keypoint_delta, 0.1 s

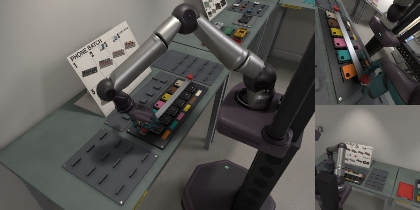R -49 692 643, 1 100 -1, 99 0 11, 38, tips 15 21 124, 24 73 125, 6 73 125, -10 40 66, -21 39 59. Camera 737, 0 67 75, 100 0 0

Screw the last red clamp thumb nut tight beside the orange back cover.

R500500500506500501494500500t500504500i500496500m500495500r500500500l500499500
